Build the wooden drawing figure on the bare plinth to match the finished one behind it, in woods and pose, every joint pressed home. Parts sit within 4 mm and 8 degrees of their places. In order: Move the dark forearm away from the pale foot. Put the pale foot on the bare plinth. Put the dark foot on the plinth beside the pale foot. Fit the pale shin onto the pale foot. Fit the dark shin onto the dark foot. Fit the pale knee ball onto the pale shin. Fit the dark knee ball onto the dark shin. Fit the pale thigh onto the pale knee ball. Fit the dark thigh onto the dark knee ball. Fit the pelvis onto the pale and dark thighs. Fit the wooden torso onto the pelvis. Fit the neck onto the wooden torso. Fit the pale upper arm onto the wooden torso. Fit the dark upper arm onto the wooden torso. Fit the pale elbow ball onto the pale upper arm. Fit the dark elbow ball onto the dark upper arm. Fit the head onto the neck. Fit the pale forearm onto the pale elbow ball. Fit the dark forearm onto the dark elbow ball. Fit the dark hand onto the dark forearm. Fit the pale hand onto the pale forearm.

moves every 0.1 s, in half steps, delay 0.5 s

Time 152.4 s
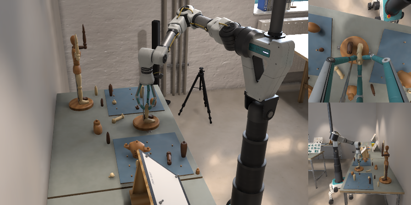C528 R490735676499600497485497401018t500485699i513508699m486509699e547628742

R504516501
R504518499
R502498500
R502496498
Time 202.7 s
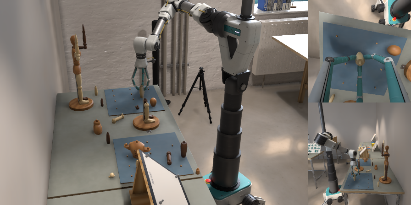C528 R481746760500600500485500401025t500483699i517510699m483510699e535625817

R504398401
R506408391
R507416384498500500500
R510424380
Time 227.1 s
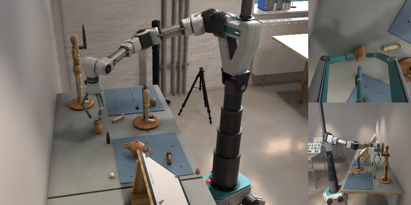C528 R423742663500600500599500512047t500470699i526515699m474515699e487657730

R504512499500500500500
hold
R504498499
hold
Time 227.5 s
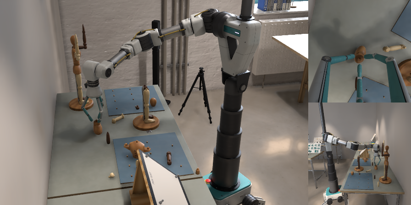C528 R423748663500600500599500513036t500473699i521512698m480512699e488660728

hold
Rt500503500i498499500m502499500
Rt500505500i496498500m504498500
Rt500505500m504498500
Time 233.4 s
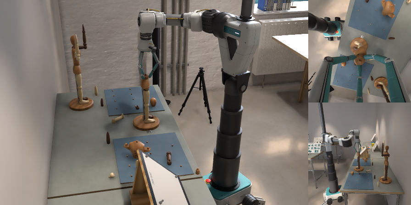C528 R489692682498600499400498499028t500481698i518511698m482510699e492640771

R504514501
R502518500
R502498500t500519495i475484489m527484489
hold
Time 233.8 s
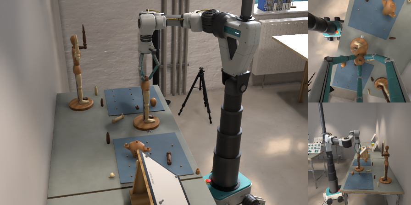C528 R489694682498600499400498499028t500480698i518511698m482510699e492641772

hold
hold
hold
hold
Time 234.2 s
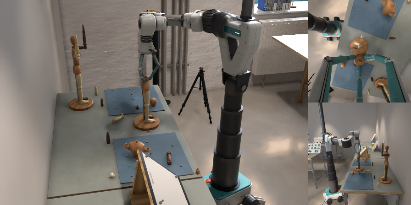C528 R489695682497600499400497500028t500480698i518511698m482510698e493641772

Rt500513497i483489494m518490494
Rt500503499i496497499m504497499
Rt500499500i501500500m499500500
Rt500499500i501500500m499500500
Rt500498500i501501500m499501500
Rt500498500i501501500m498501500
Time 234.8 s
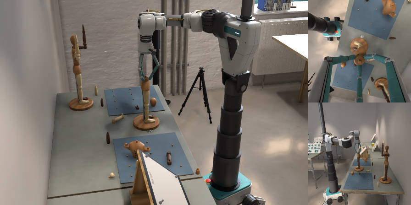C528 R489695682498600499400498500028t500480699i518511698m482510698e492641772

Rt500492500i506503500m494503500
Rt500487500i513507500m489506500
Rt500483500i516508500m486508500
Rt500487501m488507501
Ri506503501
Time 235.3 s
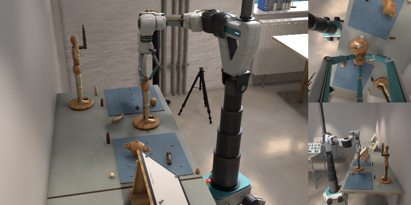C528 R489695682498600499400498499033t500478699i520512699m480512699e492641772

Rt500497500m497502500
hold
hold
hold
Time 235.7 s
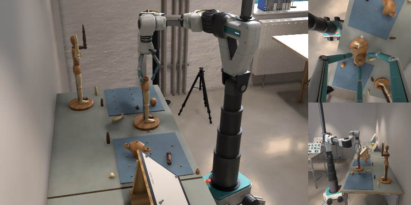C528 R489695682498600499400498499066t500461699i535520699m466519699e492641772

hold
R504490499
R504470497
R500454490
R492452469500498500500
R484468444502496500500e479484445
R476492413502494500500e472480424
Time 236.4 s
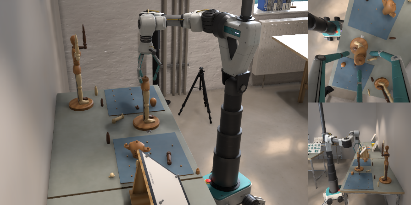C528 R489695682498600499400498499076t500456699i538522700m461522699e492641772

R472516391502492500500e471490408
R473538379500492500500e475508397
R477550376500490500500
R483560375498490500500
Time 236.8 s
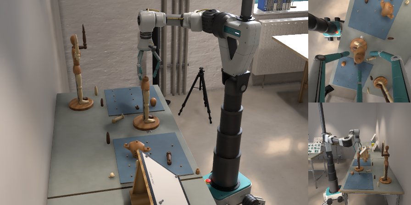C528 R489689680498600499400498499076t500456699i538522700m461522699e491639769

R487568378498490500500
R492572381498490502500
R494576383500488502500
R497578384500488502500
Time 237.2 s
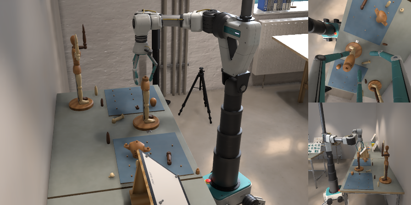C528 R483692661499600500400499494076t500456699i538522700m461522699e485638748

R501582385498488500500
R504584389498490500500e522534400
R504586391498490500500
R507586396498490500500
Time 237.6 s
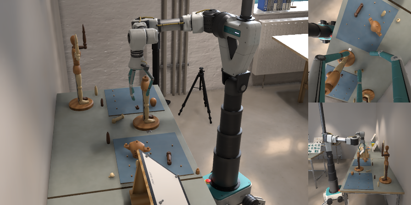C528 R480704640499600500401500488076t500456699i538522700m461522699e484644728

R509582406498492502500
R510572427498494502500e539544429
R508556449498496502500
R505532473
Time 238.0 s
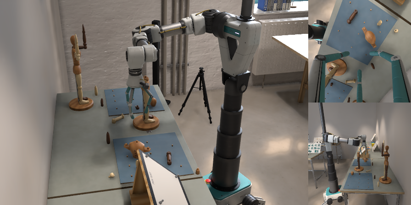C528 R479716623500600501402500482076t500456699i538522700m461522699e487649714

hold
hold
hold
R504516501t500501500i499500500m501500500
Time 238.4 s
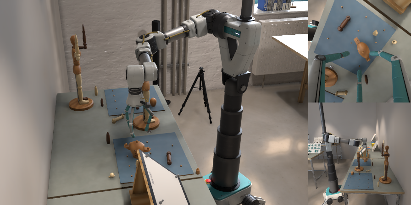C528 R480731606500600501403501477076t500456699i538522700m461522699e493655697

R504536501
R504548501
R502548500498500500500
R502542500
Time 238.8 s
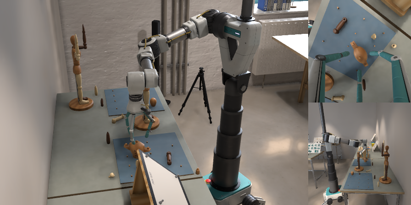C528 R480735603500600501403500476076t500456699i538522700m461522699e495658693

R504538499
R504530499
R502522500
R502512500
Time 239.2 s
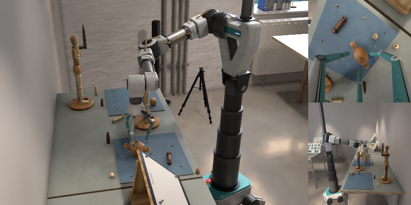C528 R480741603500600501403500476075t500456699i538522700m462522699e496662693

hold
R504500499
hold
hold
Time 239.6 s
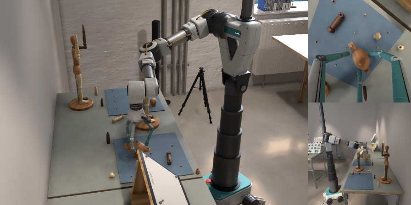C528 R480747603500600500403500476075t500456699i538522700m462522699e497664693

Rt500505500i496497500m504497500
hold
Rt500505500i495497500m504497500
Rt500505500i495497500m504498500
Rt500505500i495497500m504498500
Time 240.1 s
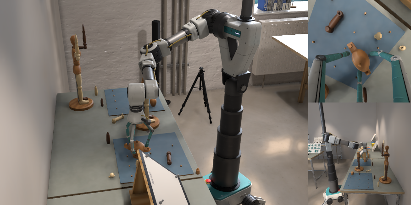C528 R480749603500600500403500476075t500456699i538522700m462522699e498665693

Rt500505500i495497500m504498500
Rt500505500i499500499m504498500
Rt500499500m504498500
Rt500504499i493496498m506497499
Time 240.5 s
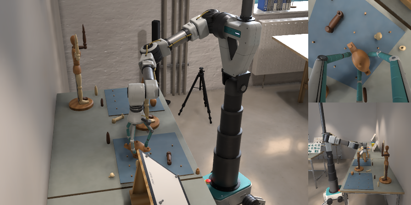C528 R480749603500600500403500476064t500462699i533519700m466519699e498665693

Rt500512497i481488495m514492496
Rt500520495i473484492m524486492
Rt500520495i471483492m526487492
Ri471482491m524491493
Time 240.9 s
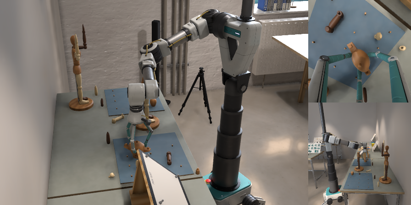C528 R480749603500600500403500476056t500467700i531518700m470517700e498665693

Ri472481491m523495494
Rm523497494
Rm523498494
hold
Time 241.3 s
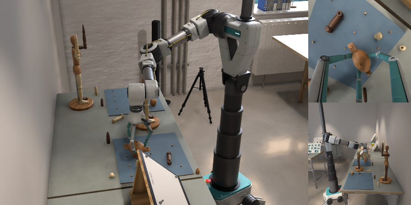C528 R480749603500600500403500476049t500471698i530518699m474510698e498665693

hold
R502474502500496500500
R504448507500492500500t500514496m523497494e486474509
R506416521500478500500e473458528
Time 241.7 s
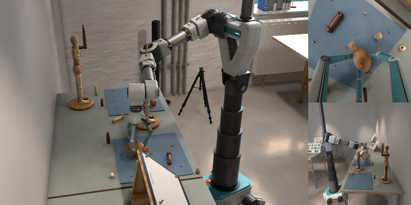C528 R480749603500600500403500476048t500472698i531518700m475511698e498665693

R508400541500462500500m523498494e464452546
R510390557500448500500e459446561
R512388567500438500500e461444569
R513390573502434498500t500513497i468481490m523498494
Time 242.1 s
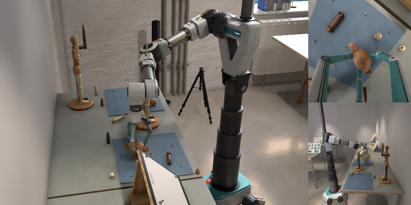C528 R480746603500600500403500474048t500473698i532518700m476512698e497664694

R514390577502430498500
R512394581502428498500
R513396585502424498500t501512497i467482489m522497494
R512400587500424498500
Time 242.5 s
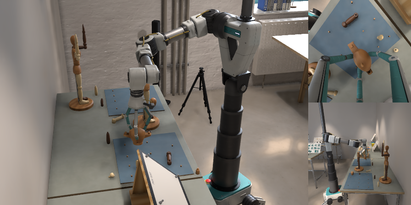C528 R481729612499600499414499449048t500473697i533518700m477514698e490655704

R512402589500422500500t501512498i466483490m521497495
R511404594500422500500e491452584
R511406596502422500500e495454585
R512410598502424500500t501511497i466483489e499456586
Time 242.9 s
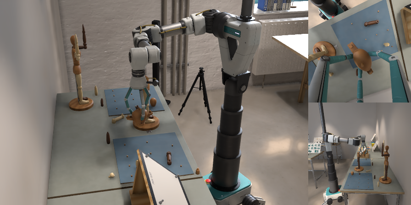C528 R483713623500600499438499422048t500473697i534518700m478515698e486648714

R512414600502424498500e503448593
R511418602500426498500t501510497m522498494
R509420606500430498500e516446601
R510428610500432500500t501509498
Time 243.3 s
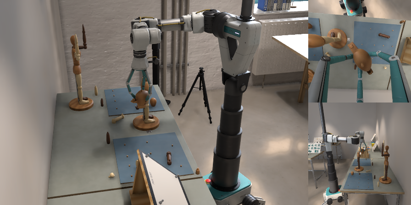C528 R485694641500600498485498401048t500474698i534519700m477515698e484638733

R510436610500436500500
R510454600500446500500
R507474586500458500500
R506500560502470498500
